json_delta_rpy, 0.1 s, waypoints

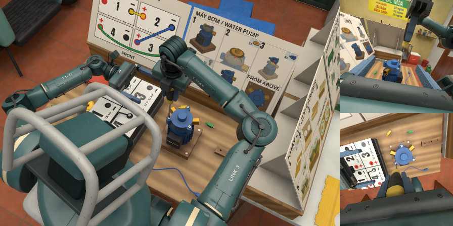R 439 19 313, 0 0 -100, -1 -100 0, 29. L 466 128 244, 0 -100 0, -100 0 0, 110. Base. Camera -98 -231 1163, 48 22 -85, 47 -88 3

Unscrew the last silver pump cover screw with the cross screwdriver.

{"right": {"position": {"x": 0.1, "y": -0.1, "z": 2.7}, "rotation": {"roll": 0.1, "pitch": 0.1, "yaw": -0.2}, "grip": 0.00}, "left": {"position": {"x": -0.8, "y": -0.7, "z": 0.2}, "rotation": {"roll": -0.1, "pitch": -0.3, "yaw": -0.3}}, "base": {"forward": -0.2, "left": 0.0, "turn_left": 0.0}}
